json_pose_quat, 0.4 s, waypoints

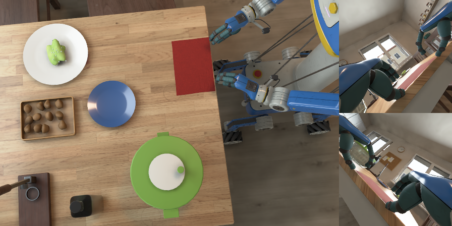R 374 -81 784, 70 32 -64, 58 28 76, 33, tips 16 23 125, 21 71 126, 4 70 125. L 374 81 783, 69 -32 -64, -58 27 -77, 33, tips 15 -23 124, 21 -71 125, 4 -71 125. Base. Camera 618 473 2160, -2 -21 -98, -99 11 0
{"right": {"position": [0.374, -0.081, 0.784], "rotation": [0.229, 0.486, 0.765, 0.354], "gripper": 0.033, "thumb": [0.016, 0.023, 0.125], "index": [0.021, 0.071, 0.126], "middle": [0.004, 0.070, 0.125]}, "left": {"position": [0.374, 0.081, 0.783], "rotation": [0.228, -0.486, 0.765, -0.356], "gripper": 0.033, "thumb": [0.015, -0.023, 0.124], "index": [0.021, -0.071, 0.125], "middle": [0.004, -0.071, 0.125]}, "base": [0.000, 0.000, 0.000]}

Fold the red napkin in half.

{"right": {"position": [0.392, -0.082, 0.741], "gripper": 0.043, "thumb": [0.016, 0.017, 0.125], "index": [0.021, 0.076, 0.126], "middle": [0.004, 0.076, 0.125]}, "left": {"position": [0.396, 0.080, 0.741], "rotation": [0.227, -0.486, 0.765, -0.356], "gripper": 0.043, "thumb": [0.015, -0.018, 0.124], "index": [0.021, -0.076, 0.125], "middle": [0.004, -0.076, 0.125]}}
